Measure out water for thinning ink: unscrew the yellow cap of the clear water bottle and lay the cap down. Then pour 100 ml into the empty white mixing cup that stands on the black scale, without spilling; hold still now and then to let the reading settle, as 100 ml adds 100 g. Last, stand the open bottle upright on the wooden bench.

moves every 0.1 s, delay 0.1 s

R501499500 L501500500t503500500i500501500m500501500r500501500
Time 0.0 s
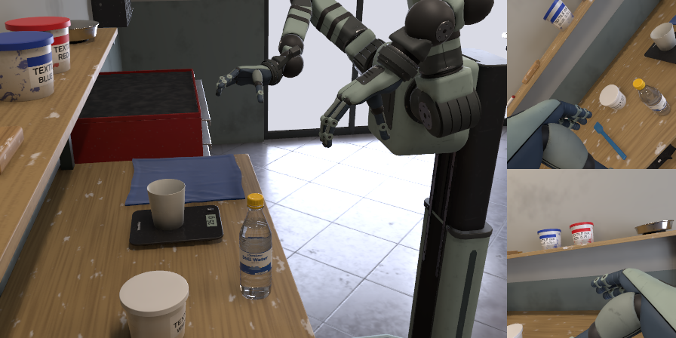C524 R492588564480542411405471508081t513490603i518589604m503590605r489590602e537544666 L541575455500600500599500515081t513510603i518411604m503411605r489410602e578512517

Lt520489500i500503501m500511500r500509500
Lt527489498i500504501r500509500
Lt523491497i500505501r500508500
Lt516496496
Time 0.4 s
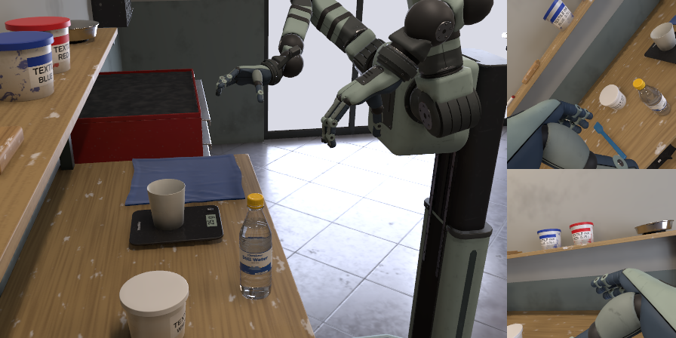C524 R492588564480542411404471508081t513490603i518589604m503590605r489590602e537544666 L541575455500600500599500515072t534501603i518415605m503420605r489418602e578512517

Lt512498496i500504500
Lt509499497i500504500
Lt509499497
Lt510499496
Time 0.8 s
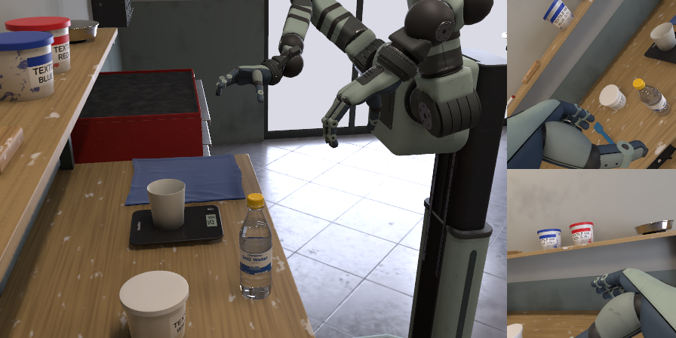C524 R492588564480542411404471508081t513490603i518589604m503590605r489590602e537544666 L541575455500600500599500515065t549498598i518420606m503421605r490420602e578512517

Lt511499495
Lt513498493
Lt514497491
Lt514496489
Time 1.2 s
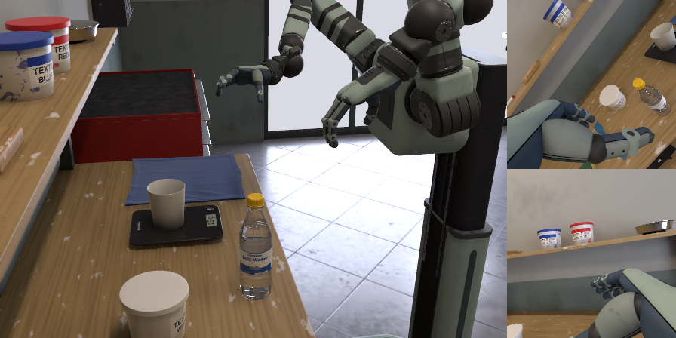C524 R492588564480542411404471508081t513490603i518589604m503590605r489590602e537544666 L541575455500600500599500515063t564497592i518421606m503421605r490420602e578512517

Lt514495488
Lt514495487
L502499500t513494486
L503499501t509496490
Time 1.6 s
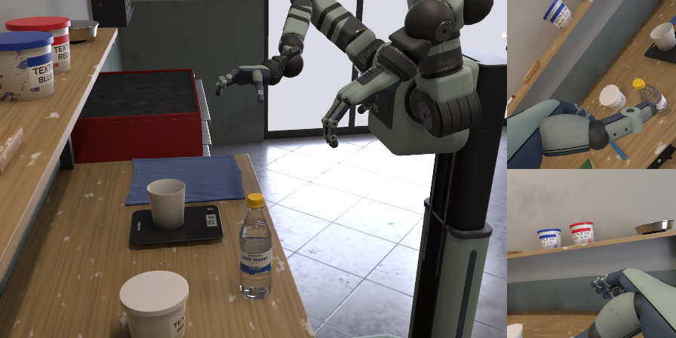C524 R492588564480542411404471508081t513490603i518589604m503590605r489590602e537544666 L541575455500600500599500515057t582491576i518421606m503421605r490420602e578512517

hold
hold
L501499500
hold
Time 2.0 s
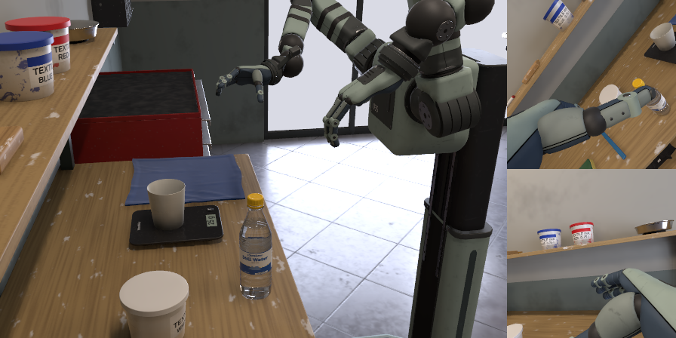C524 R492588564480542411404471508081t513490603i518589604m503590605r489590602e537544666 L541575455500600499599500515054t589488569i518421606m503421605r490420602e579512517

R502500500 L501500500
R502503496499499500500 L498502502502502501500
R502508491498499499500 L493505504504505501500
R501515482497498497500 L486509506507509501500
R501521473495496496500 L479514509510513502500
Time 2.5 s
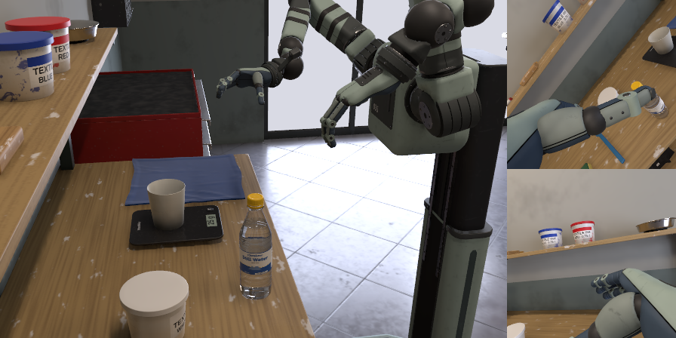C524 R493590562481541410404472507081t513490603i518589604m503590605r489590602e535545664 L540575456499600502599501512054t589488569i518421606m503421605r490420602e579512515

R501529463493495495500 L471520512514517503500
R502534457492494494500 L465523515516520504500e499512448
R502538453492493493500 L461525516518522504500e498519440
R503538452491493493500 L461526518519523504500e495529435
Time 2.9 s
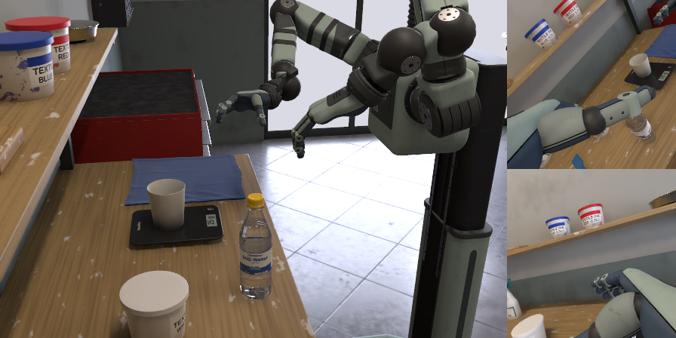C524 R493599550489535407402479504081t513490603i518589604m503590605r489590602e521556652 L530582461498598518600503492054t589488569i518421606m503421605r490421602e578515498

R504539452491493493500 L461527519519523504500e492540433
R504538454491494493500 L461525519518522504500e491551435
R503533460492495494500 L466521518516519504500e488556445
R503528467493495495500 L471518516514517504500
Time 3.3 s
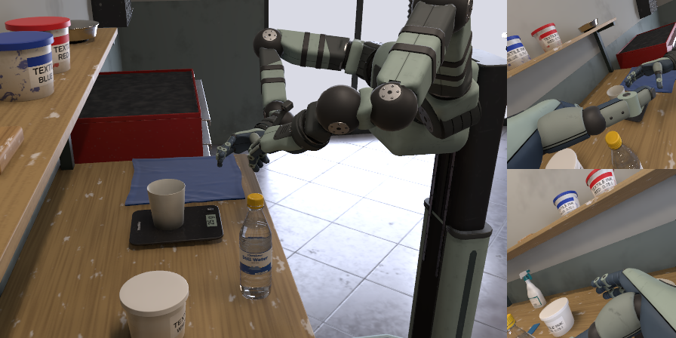C524 R495617527503522403401490495081t513490603i518589604m503590605r489590602e510575632 L510595469505589546590516459054t589488569i518421606m503421605r490421602e575531471

R503524472494495496500 L475516516512515504500
R503520478495497497500 L481514513509511503500
R502516483496498497500 L485512510507509502500
R503513485497498497500 L488510509507508502500
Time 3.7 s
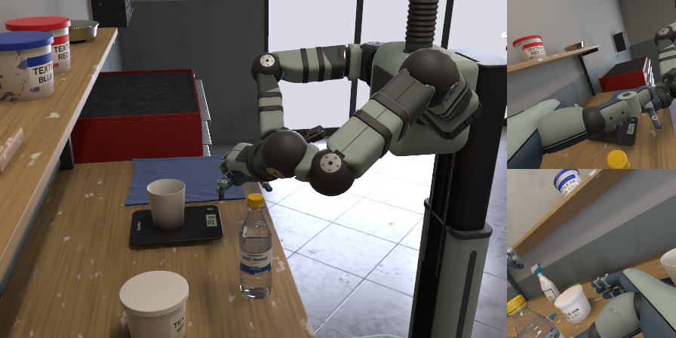C524 R496628514510513401401496489081t513490603i518589604m503590605r489590602e510588620 L499602475512580559578528445054t589488569i518421606m503421605r490421602e568554457

R503513485497497498500 L488510509507508502500e489548492
R502514483497498498500 L488511508506507502500
R502517481498499498500 L486515509506506502500
R503516482498499499500 L488516509504505502500
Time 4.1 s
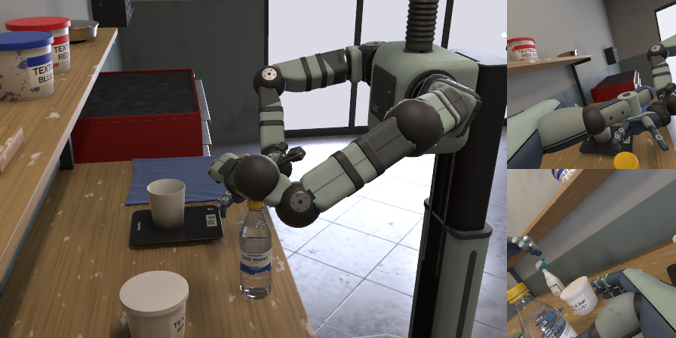C524 R497634507514509401401499486081t513490603i518589604m503590605r489590602e511595613 L494607477518575564571535439054t589488569i518421606m503421605r490421602e563573454

R503511488 L493514507502503501500
R502506494 L498508505
hold
hold
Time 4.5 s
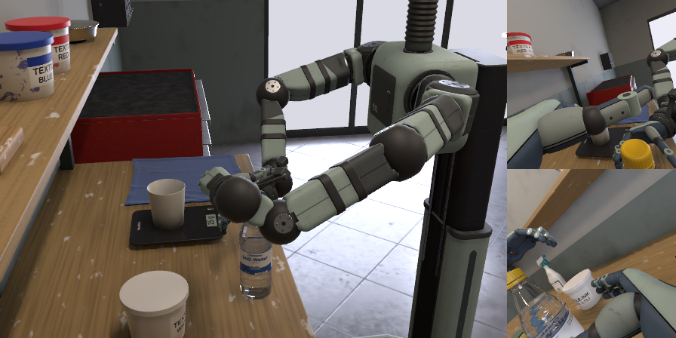C524 R497639501515507401401500485081t513490603i518589604m503590605r489590602e513601607 L490613478520572566568538438054t589488569i518421606m503421605r490421602e559582455

hold
R501499501
hold
hold
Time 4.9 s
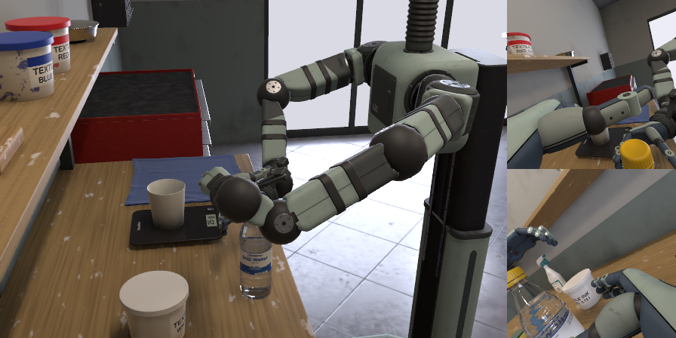C524 R498639500515507401401500485081t513490603i518589604m503590605r489590602e514601607 L490613479520572566568538438054t589488569i518421606m503421605r490421602e559582455

R502499502 L502498504
hold
hold
hold
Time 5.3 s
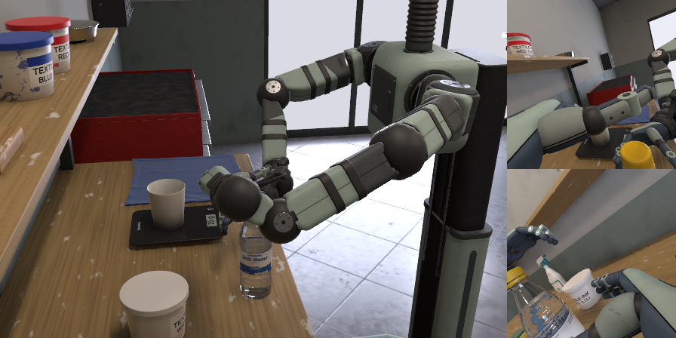C524 R498639500515507401401500485081t513490603i518589604m503590605r489590602e513601607 L490613479520572566568538438054t589488569i518421606m503421605r490421602e559581455

R502502497 L503501503
R503505490 L504502503
R504509481 L505504503
R504511475 L506507502
R505509470 L507508503
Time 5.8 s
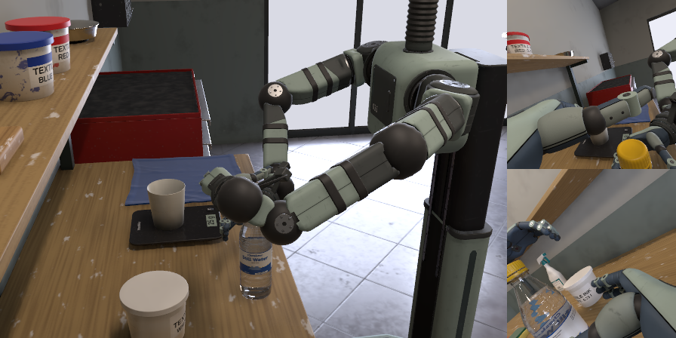C524 R498642496515507401401500485081t513490603i518589604m503590605r489590602e515603603 L491614480520572566568538437054t589488569i518421606m503421605r490421602e559581455

R505504469 L506507503
R506501470 L505505503
R506501474 L504503503
R504501481
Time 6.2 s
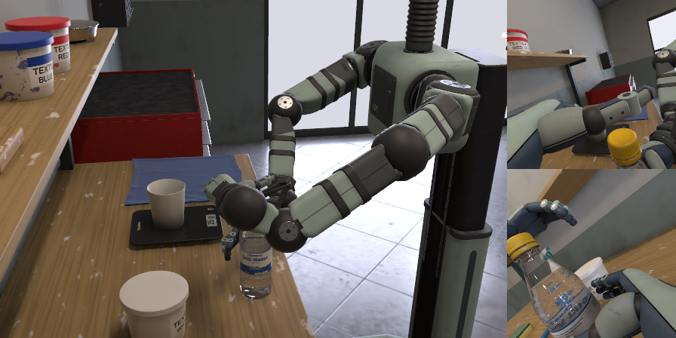C524 R500644483516507401401500484081t513490603i518589604m503590605r489590602e521608592 L492618480520572566568538438054t589488569i518421606m503421605r490421602e560581455

R502500489
R501499496
hold
hold
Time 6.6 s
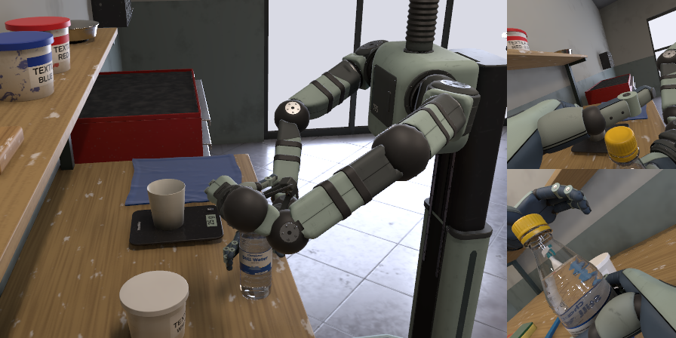C524 R501645476515507401401500485081t513489603i518589604m503590605r489590602e525610587 L492618480520572566568538438054t589488569i518421606m503421605r490421602e560581455

hold
Rt500502501i500498501m500498500r500498500
Rt500505501i500495501m500495500r500495500
Rt501500500m500495500r500495500
Rt500498499i500495500m500495500r500495500
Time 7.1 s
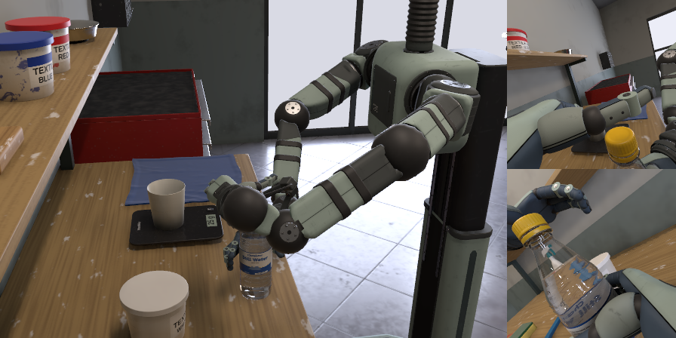C524 R501645476515507401401500485081t513491604i518586605m503588605r490587602e525610587 L492618480520572566568538438054t589488569i518421606m503421605r490421602e560581455

Rt500497499i500495500m500495500r500495500
Ri500495500m500495500r500495500
Ri500495500m500495500r500495500
Ri500495500m500495500r500495500
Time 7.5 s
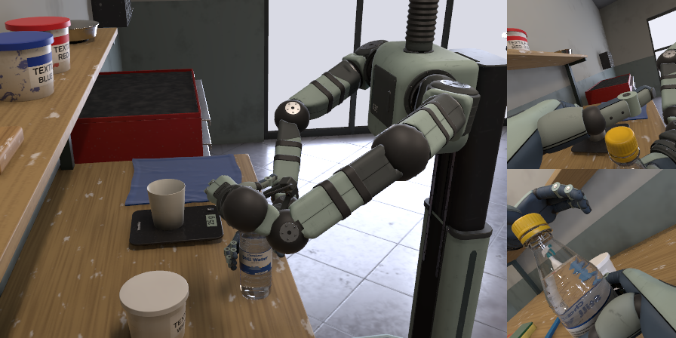C524 R501645476515507401401500485078t513490603i518580605m503581605r490581602e525610587 L492618480520572566568538438054t589488569i518421606m503421605r490421602e560581455

Ri500495500m500495500r500495500
Ri500495500m500495500r500495500
Ri500495500m500495500r500495500
Ri500495500m500495500r500495500
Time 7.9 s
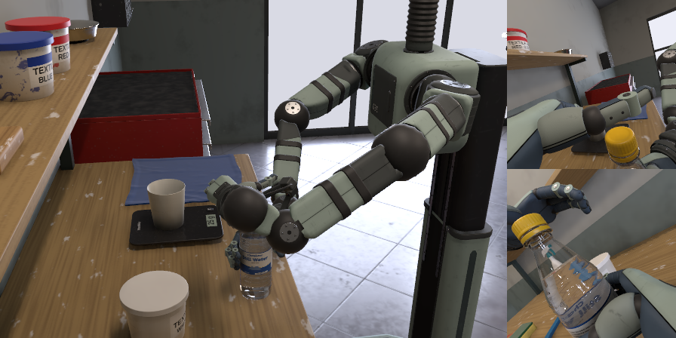C524 R501645476515507401401500485072t513489603i518573605m503575605r490575602e525610587 L492618480520572566568538438054t589488569i518421606m503421605r490421602e560581455

Ri500495500m500495500r500495500
Ri500495500m500495500r500495500
Ri500495500m500495500r500495500
Ri501500500m500495500r500499500
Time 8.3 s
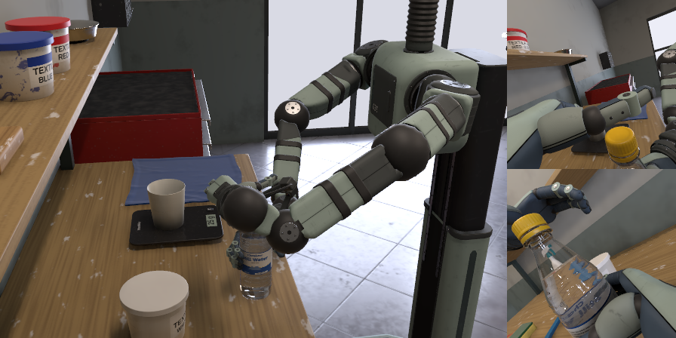C524 R501645476515507401401500485066t513489603i517568605m504569605r490569602e525610587 L492618480520572566568538438054t589488569i518421606m503421605r490421602e560581455

Ri500501500m500495500r500501500
Rm500495500
Rt500512503i500496500m500498500r500499500
Rt501532503i500485498m500494498r500497500
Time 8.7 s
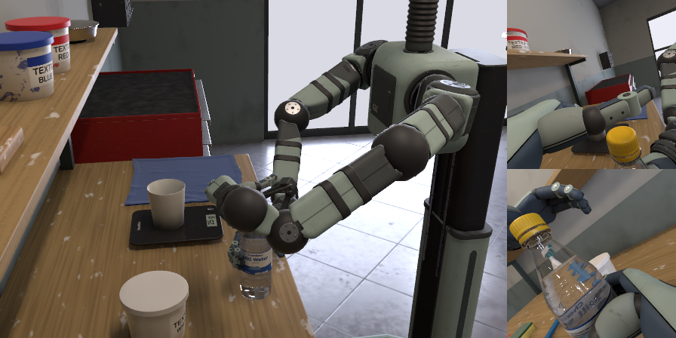C524 R501645476515507401401500485064t513489603i518567605m504564606r490569602e525610587 L492618480520572566568538438054t589488569i518421606m503421605r490421602e560581455

Rt502552496i499474493m500488496r500494499
Rt504561484i499466487m500480492r500490498
Rt504555484r500489498
Ri500467488m501480492
